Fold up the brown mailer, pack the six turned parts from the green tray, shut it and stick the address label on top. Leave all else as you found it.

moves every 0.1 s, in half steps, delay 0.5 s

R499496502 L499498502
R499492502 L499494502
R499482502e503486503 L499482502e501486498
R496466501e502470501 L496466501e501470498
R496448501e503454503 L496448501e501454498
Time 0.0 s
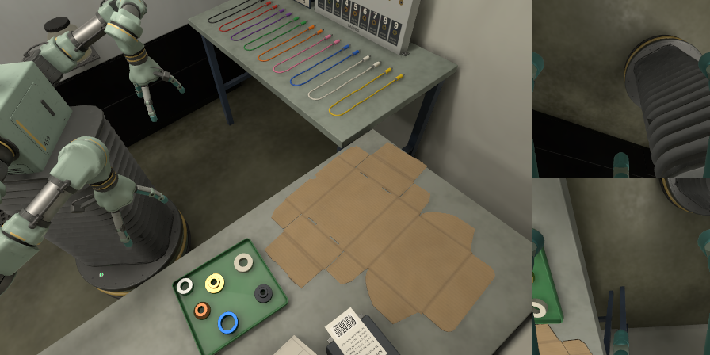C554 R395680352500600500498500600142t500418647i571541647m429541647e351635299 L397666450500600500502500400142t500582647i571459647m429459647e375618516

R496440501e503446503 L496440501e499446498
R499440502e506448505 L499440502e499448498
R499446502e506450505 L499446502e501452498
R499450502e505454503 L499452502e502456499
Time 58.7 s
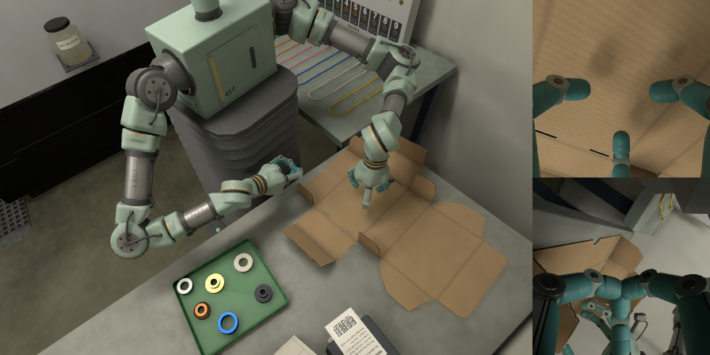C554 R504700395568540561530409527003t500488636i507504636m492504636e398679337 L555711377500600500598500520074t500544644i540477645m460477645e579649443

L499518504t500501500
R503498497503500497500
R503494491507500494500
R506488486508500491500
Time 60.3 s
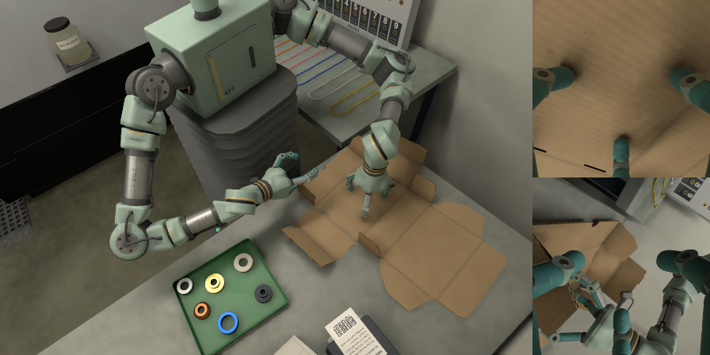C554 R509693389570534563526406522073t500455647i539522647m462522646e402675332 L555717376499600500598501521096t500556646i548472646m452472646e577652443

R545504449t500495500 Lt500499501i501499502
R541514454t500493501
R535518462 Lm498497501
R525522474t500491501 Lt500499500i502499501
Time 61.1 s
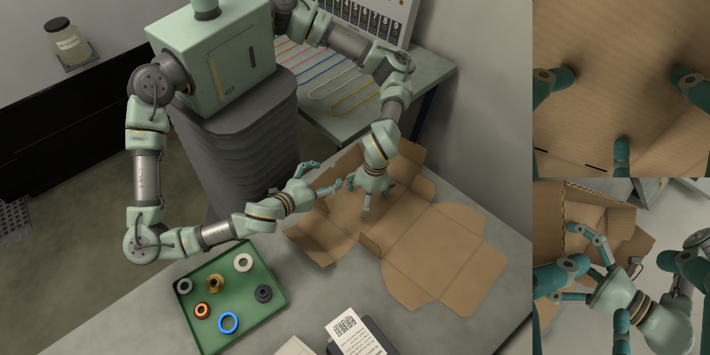C554 R524687372570534563525406523070t500460646i539522647m462522646e414672328 L555717376499600500598501521096t500556647i548472647m452472647e577652443

Rt500487501
Li502500500
Rt500486500 L500516506m497497500
Rt500486500 L500502506i503500500
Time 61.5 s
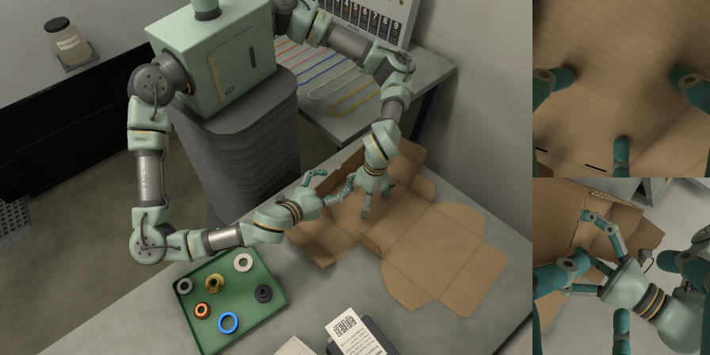C554 R527689369570534563525406523070t500459646i539522647m462522646e416673328 L555717376499600500598501521096t500556647i548472647m452472647e577652443

Rt500486500 L500480506
Rt500486500 L500448508501500498500
Rt500486500 L501414510t500501500i499500500m500499500
Rt500486500 L497394526m502502500
Rt500486500 L494392542
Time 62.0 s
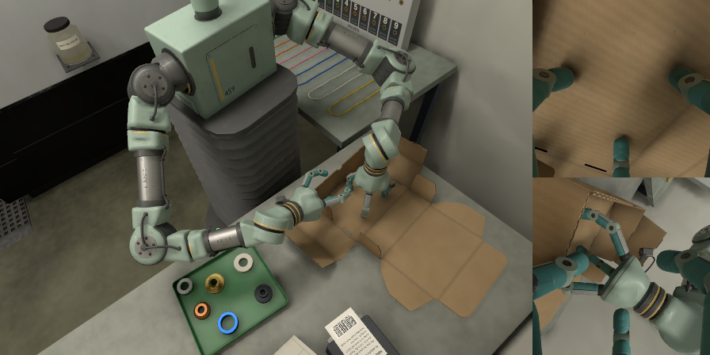C554 R528689369570534562524406524072t500457646i539522647m462522646e416673328 L555717376499600500598501521096t500556647i548471647m451472647e577652443

L482412560e522462533
Rt500486501 L468448566502500501500e517484535
L462504560509500508500
L467554543514500512500
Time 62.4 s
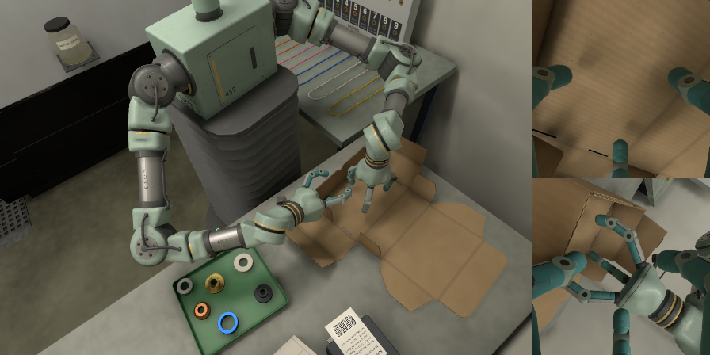C554 R528689368570534562524406524073t500456646i539522647m462522646e416672328 L555705378500600500598500521098t500556647i550472647m450470647e581645444

L483588520520500517500
L497598503520500517500
L508586491514500512500
L512568490
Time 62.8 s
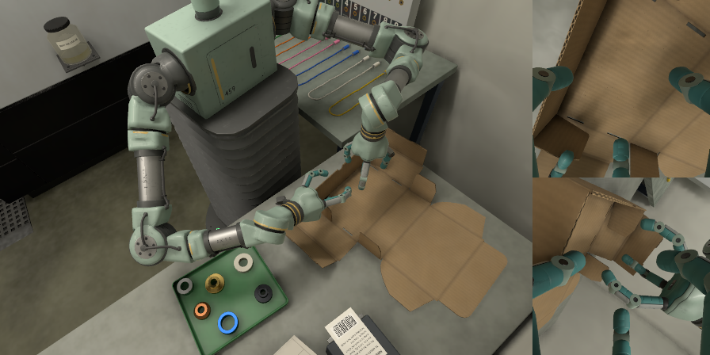C554 R528689369570534562524406524073t500455647i539522647m462522646e416672328 L551694389499600501598500521097t500556647i549472647m451471647e584640450

L510544491501500502500
L507528494
Rt500489500
Rt500490500 L504512499i497501500
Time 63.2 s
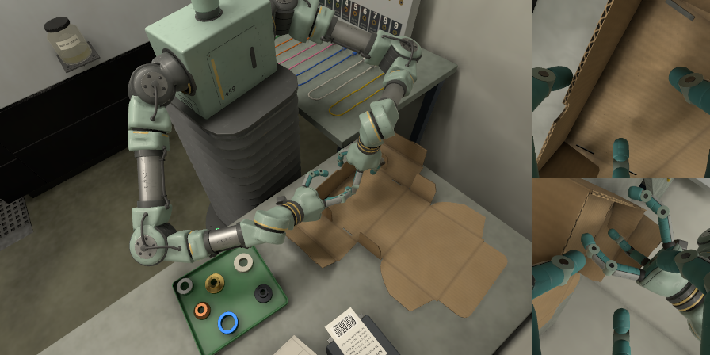C554 R528689368570534562524406524073t500455647i539522647m462522646e416672328 L549708391490599512597507522097t500556647i549472647m451471647e582647450

Rt500491500 Lm498501500
Rt500492500 Li496502500
Lm497502501
R497508509t500493499 L502512501i496502501
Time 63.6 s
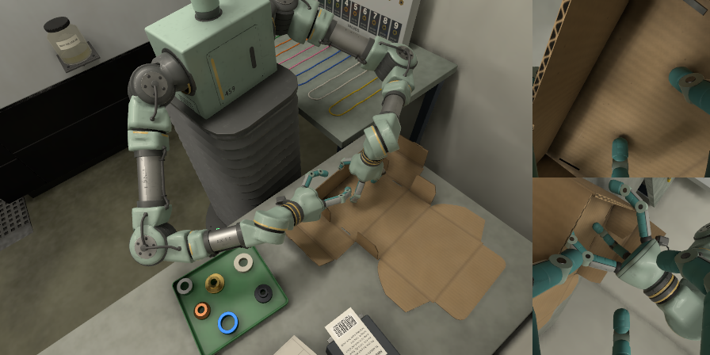C554 R528689368570534562524406525075t500452647i539522647m462522646e416672328 L550715390488598513597509522097t500556647i551471647m453471646e579652448

R495500510505502503500 Li495502501m496503501
R497490509t500493500 Lm495503501
R507474496503504503500t500494500
R524462474502504501500t500498500 Li495502501m494503500
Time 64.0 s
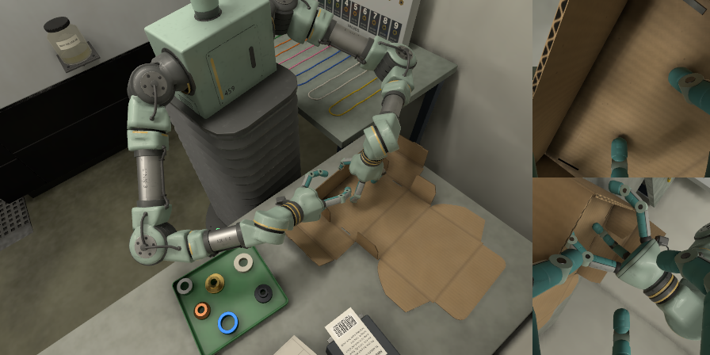C554 R528689368570534562524406525075t500453647i539522647m462522646e416672328 L550715389488598513597509522096t500556647i550471646m454471646e579652448

R547458446500504500500t500505500 Li495502501
R564468427501504502500t500508500 Li495502501m494503500
R576480412499504502500 Li495502501m493503500
R581492409497504503500t500504500 Li495502501
R581498409495504504500
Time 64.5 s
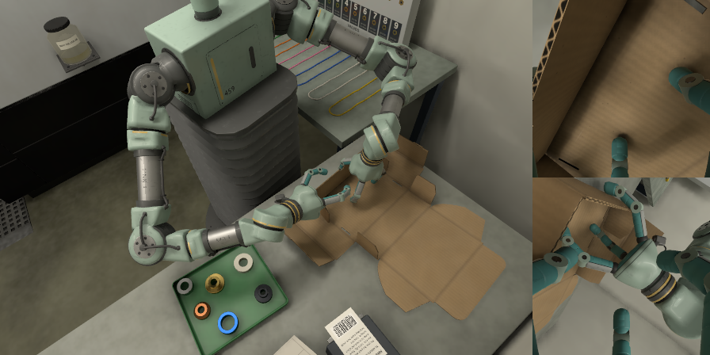C554 R527687369570534562525406523079t500447647i539522647m462522646e416672328 L550715389488599512597509522096t500556647i550471646m454471647e579652448

R582502411495504506500 Lm493503501
R580512411495504506500 Lm493503501
R576526419494502508500 Lm492503501
R561548433494502508500
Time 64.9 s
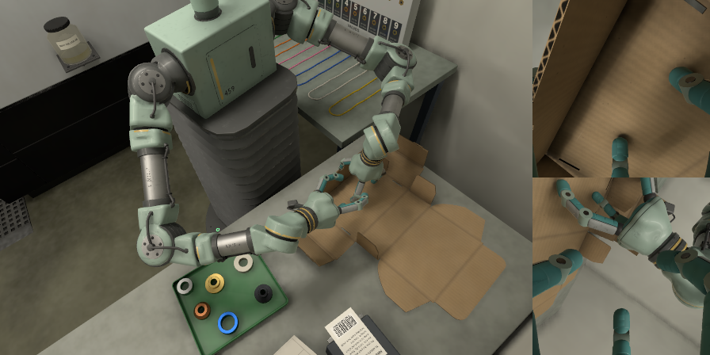C554 R539681355572535560527406522074t500454647i539522647m462522646e430666324 L550715389488598513597509521096t500556647i549472646m453471646e579652448

R546564451494502508500 Li495503501
R524576474495502506500
R508574491
R496564501 Lm491503500
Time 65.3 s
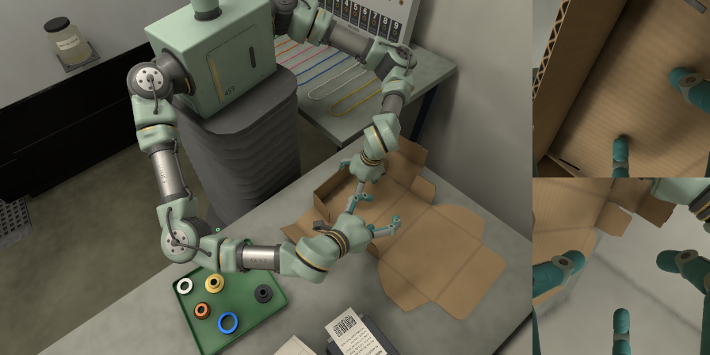C554 R553682340572538558530408524074t500455647i539522647m462522646e443662324 L550715389488598513597509521096t500556647i549472646m453472646e579652448

R495546504
R493522506498502501500 Li497502502
R493506511
R489490514 Lt500500499
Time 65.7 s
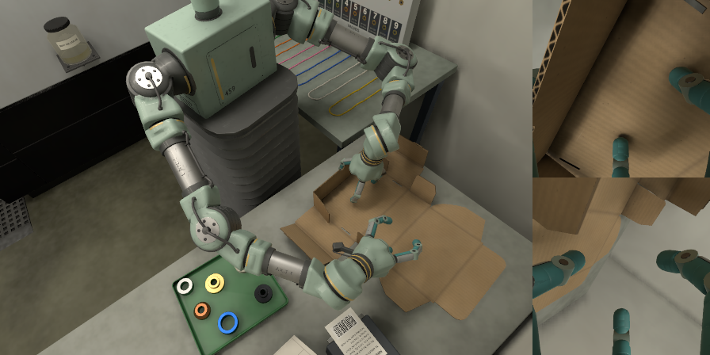C554 R562693330570543557533410527073t500455647i539522647m462522646e458658329 L550715389488598512597509521095t500556647i548472647m453472647e579652448

R489482512500500500500 Li496503501m491503500
R487474512501500498500 Li496503500
R487470512503500497500 Lm490502500
R483468513505498494500 Lt500500501i496503500
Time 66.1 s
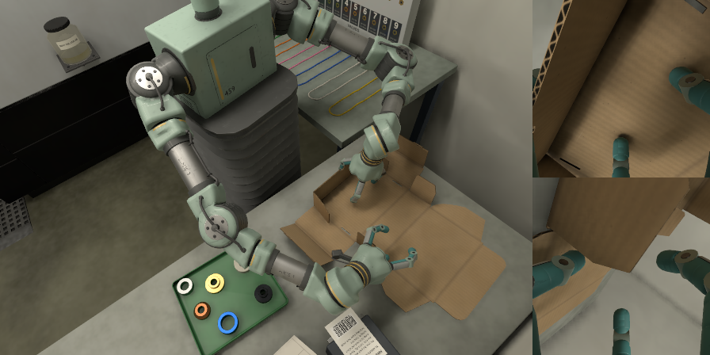C554 R561702330570544556534410527073t500455647i539522647m462522646e460661332 L550715389488598512597509521095t500556647i548472647m452472647e579652448

R482466518505498494500
R476464524504498493500t500501500 Li497503500
R472462531502496491500
R463468538493492485500 Li497502500
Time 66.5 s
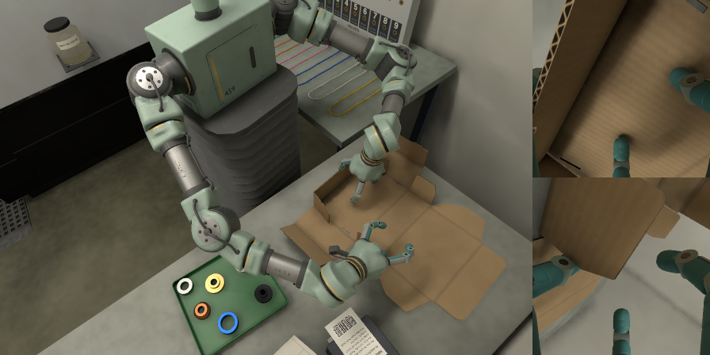C554 R560700332571544556534410528074t500455647i539522647m462522646e455663330 L550715389487598512597510521096t500556646i549472648m452473647e579652449

R459476546485486477500
R454484549479484473500
R453492552476484470500
R454500549476484470500 Lm492501499
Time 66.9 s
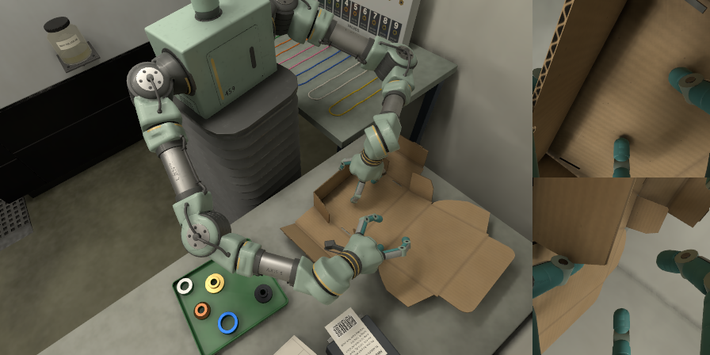C554 R557694335572540557530408526074t500454647i539522647m462522646e449663328 L550715389487598512597510521095t500556647i548472647m451472647e579652449

R456506549476484470500t500498500
R459512544477486473500t500496500 Li498501500m493501499
R462516541480488475500 Lm494501500
R465518536483488478500t500494501 Lm495500501
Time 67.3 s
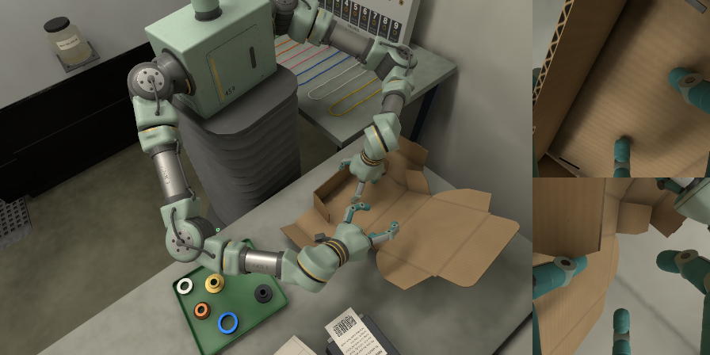C554 R550689341573535559516408536072t500457646i539522647m462522646e440666326 L550715389488599512597509522096t500556647i548473647m450473647e580652449

R470520532483488478500t500493501 Lt500501500m496500501
R476522526480490481500t500492501 Li497501501
R482526524478490482500t500491501 Lm497500501
R485528519476490482500
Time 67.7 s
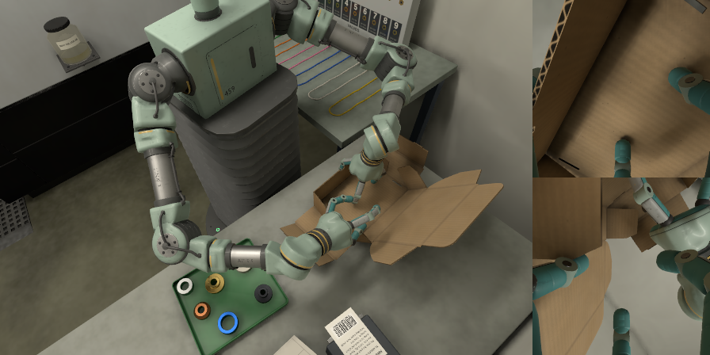C554 R542688350574530560492415552071t500459646i539522647m462522646e428672328 L550715389488599512597509522097t500556647i548472646m449473646e579652448

R487530519476490482500t500490501 Lt500502500m498500501
R488528516479490485500t500489501
R488526514482492489500t500488501 Lm499499501
R486522510484492490500t500487501
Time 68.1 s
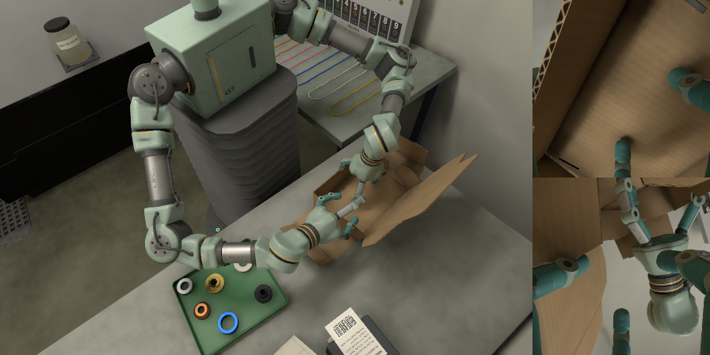C554 R537690355574528562478424561071t500459646i539522647m462522646e424674330 L550715389488599512597509522097t500556647i549472646m449473646e579652448

R488522510486494489500t500486501
R490520509489494491500t500486501 Lm500499501
R493518506492496494500t500486501
Rt500486501 Lt500502501
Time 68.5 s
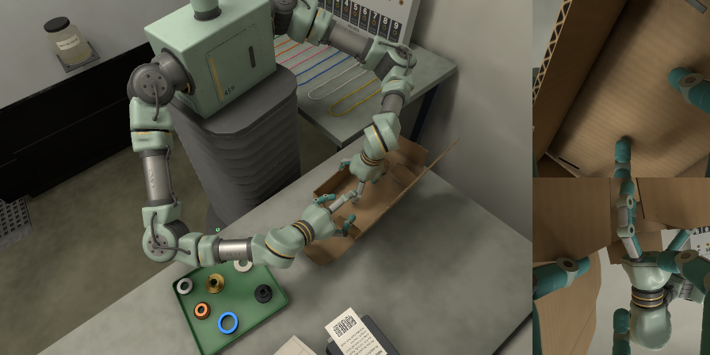C554 R534693359573529562464439571070t500459646i539522647m462522646e421677331 L550715389488599512597509522097t500556646i549472646m449473646e579652448

Li496502501m501499501
Rt500487500i503500500
Lt500501500m502499501
Ri504500500 Lt500495499i491505500m509504500
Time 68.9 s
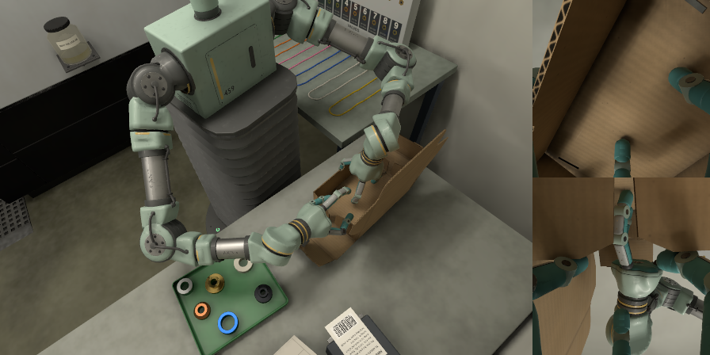C554 R532694360573529562458448574072t500457646i539522647m462522646e420677332 L550715389488599512597509522097t500556646i549472646m449473646e579652449

hold
Ri504500500 L497506505
Ri504500501 L497496509
Rt500487500 L492474515501502498500i493504500
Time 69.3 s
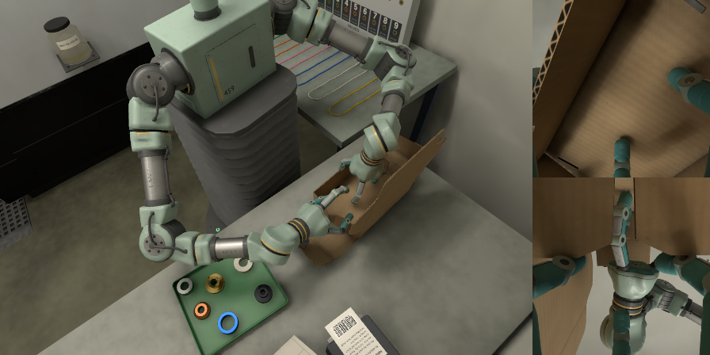C554 R532695361573529562456451575072t500455647i537522646m462522646e419677332 L550715389488599512597509522097t500556647i549472647m450472647e579652448

Ri505500501 L489448518496504495500t500504500i503498500m497498500
Ri504499500 L488414516493506492500t500505500i506496500m494496500
L491396513489506493500i507496500
Ri504498499 L503392510488510493500i503498500m497498500
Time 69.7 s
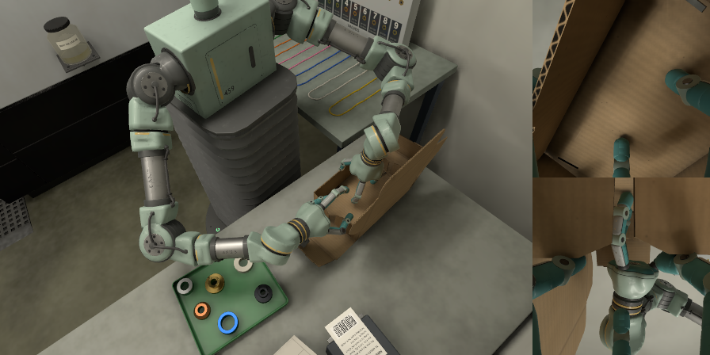C554 R532695361573529562456451575072t500455647i537522646m462522646e419677332 L550715389488599512597509522091t500552646i547473646m453473646e579652448

Rt500487500i504497499 L514402512487516498500i501500500
L527418515484526501500
Ri504496500 L537432518483532505500
Ri504496500 L542442521481538508500
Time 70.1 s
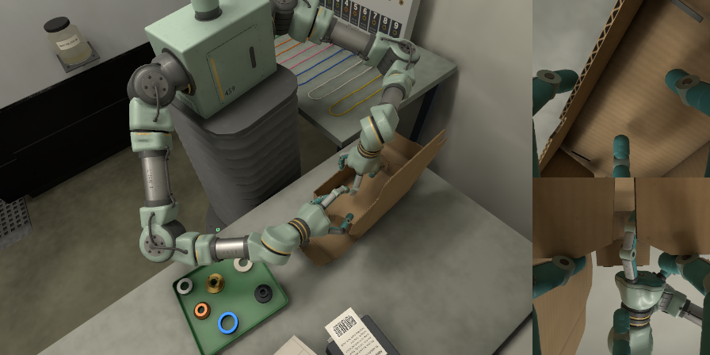C554 R532694361573529562456450575074t500455647i539524647m462522646e419677332 L548705392492599510598506519093t500555646i547473647m453473647e583645450

L544444520483540507500
Ri504496500 L544446520481540508500
R499516498t500488500 L546446520481538508500
Ri504496500 L557454524480532510500
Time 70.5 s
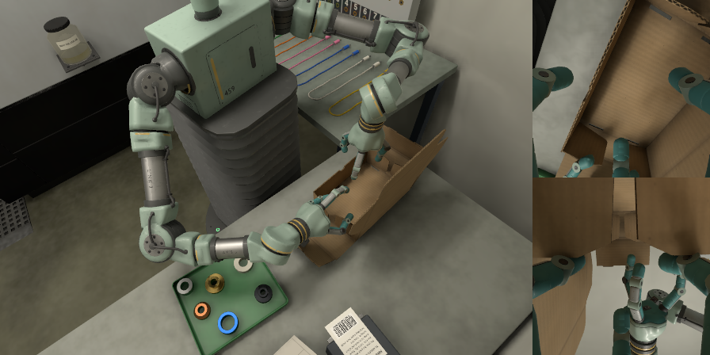C554 R532694361573529562456450575074t500455647i539524646m462522646e419677332 L551688394494600501600506507096t500556646i549472647m452472647e587635457

Ri504495500 L571464529477526515500
L592484535475516522500
L607500543473506529500
Rt500489500 L615516549474500531500
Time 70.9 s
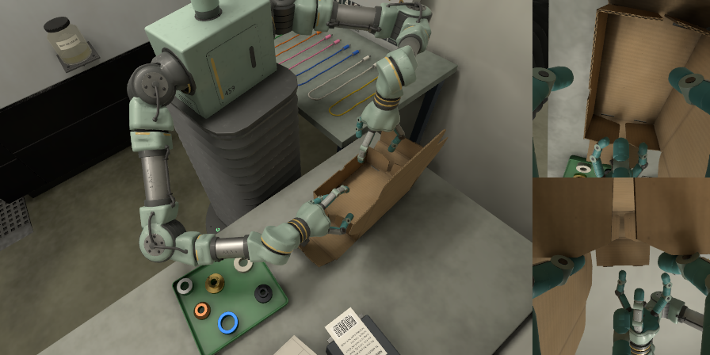C554 R532694361573529562456450575074t500454647i539524646m462522646e419677332 L559678397488599491598510481096t500556646i549472647m452472647e590630469

L612528554473500529500
L603542557475500526500
L590556556476500526500
Ri505496500 L565574543478500525500
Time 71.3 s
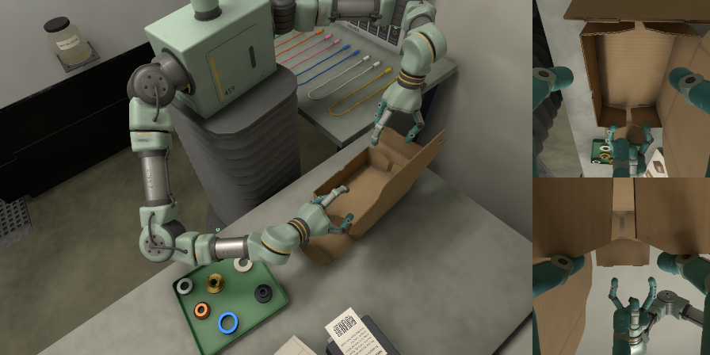C554 R532694361573529562456450575074t500454647i539523646m462522646e419677332 L573673402476595480592516465096t500556646i549472647m452472647e589630485

Rt500489500 L541586525482500522500
L517582507486500515500
L504564501490500509500
Rt500489500 L499536498
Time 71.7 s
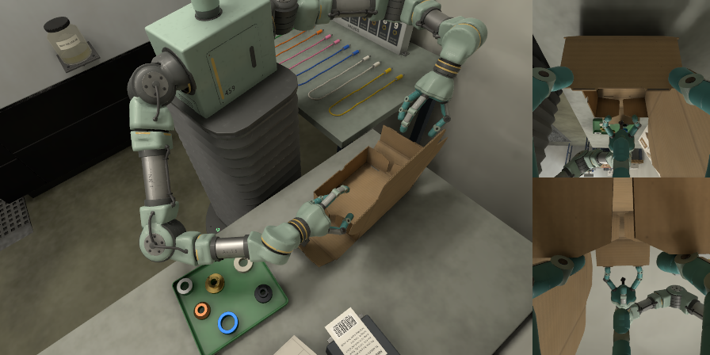C554 R532694361573529562456450575073t500454646i538523646m462522646e419677332 L592678412459584465588527462096t500556646i549472647m452472647e587634497

L498514499499500502500
hold
Ri506496500
Rt500490501
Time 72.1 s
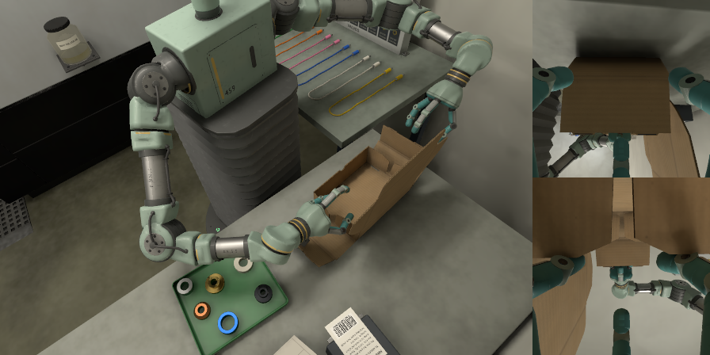C554 R532694361573529562456450575073t500455646i538522646m462522646e419677332 L600693417448573456584534458096t500556646i549472647m452472647e585641496

hold
hold
L497498497
L498498494
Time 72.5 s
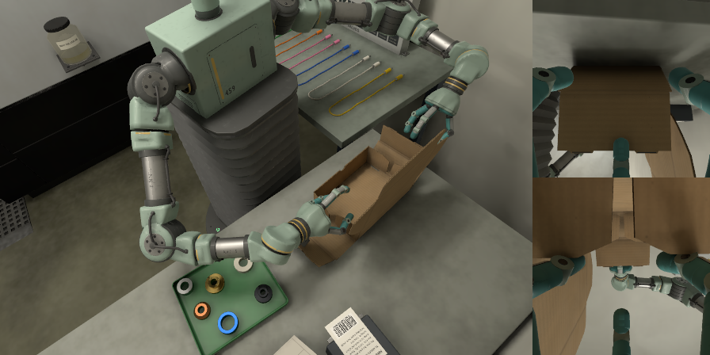C554 R532694361573529562456450575073t500455646i539522647m462522646e419677332 L599696416447572455584535458096t500556646i549472647m452472647e585643496

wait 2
Rt500491500
hold
Ri506497501
L493500496
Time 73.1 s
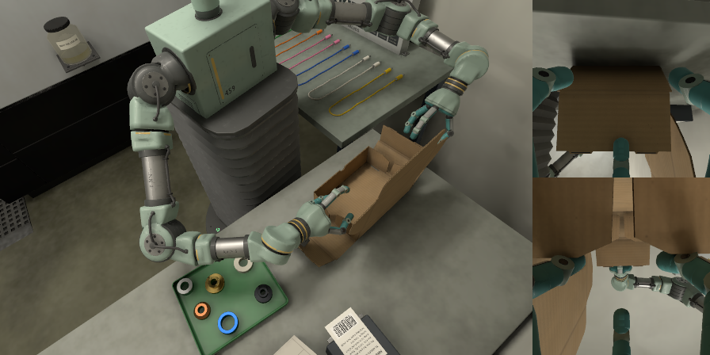C554 R532694361573529562456450575073t500455647i539522647m462522646e419677332 L599696416447572455584535458096t500556646i549472647m452472647e585643495

L484504488
Rt500490501 L472506477498500501500
L458504465495500504500
L449502457493500506500
Ri506497499 L444498454493500506500
L444498454495500506500
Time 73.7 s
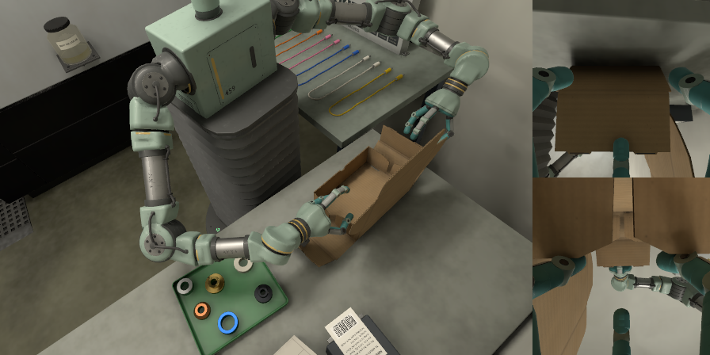C554 R532694361573529562456450575073t500456646i539522647m462522646e419677332 L599696415447572455584535458096t500556646i549472647m452472647e585643495

L447500455495500506500
L449506457
L452512460
L458514465503500495500
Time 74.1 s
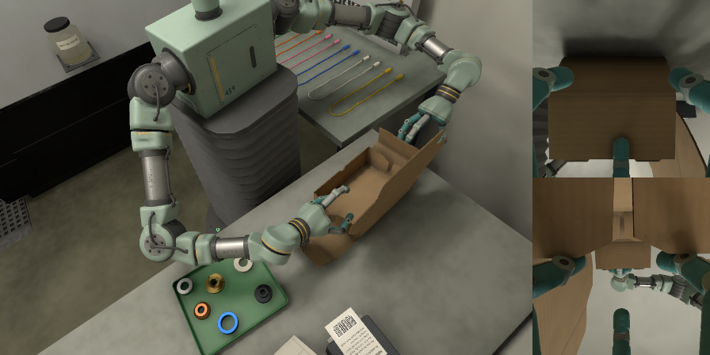C554 R532694361573529562456450575073t500455647i539522647m462522646e419677332 L592697409445569453583536457096t500556646i549472647m452472647e585645494

Ri507498499 L464516471509498487500
L475514478515498481500
L481510485516500483500
L489506491512500486500
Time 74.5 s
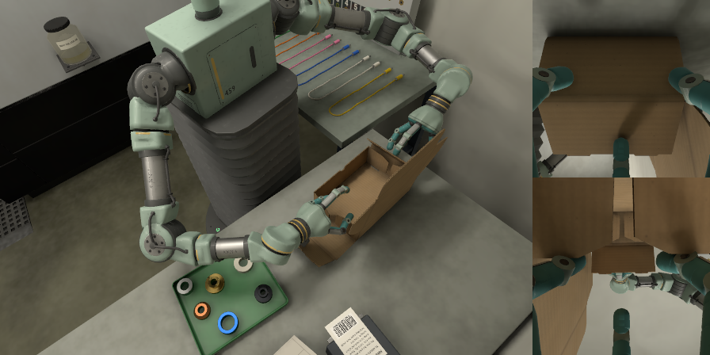C554 R532694361573529562456450575073t500455647i538522647m462522646e419677332 L582698401443567452582537456096t500556646i549472647m452472647e584649492

Ri508498500
L496500499503500497500
Ri508498501 L498500499i499500500
hold
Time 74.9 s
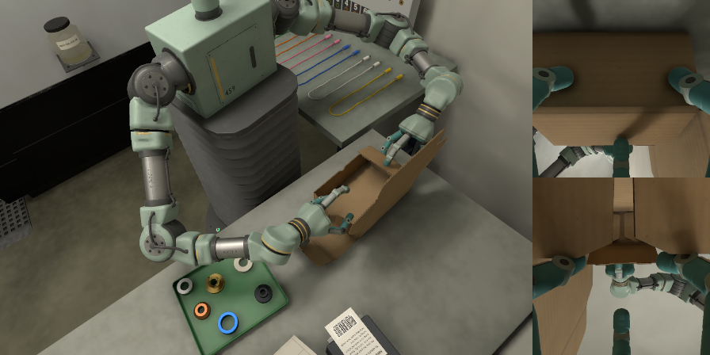C554 R532694361573529562456450575073t500455647i538522646m462522646e419677332 L577701396450575456585533459096t500556646i549472647m451472647e584650488

Li498499500
Ri507498500 L497506497506500492500t500491500i492503500m507504500
Rt500491500 L498516494515500481500t500489500i489505500m510506500
L500524492525500472500t500489500i489506500
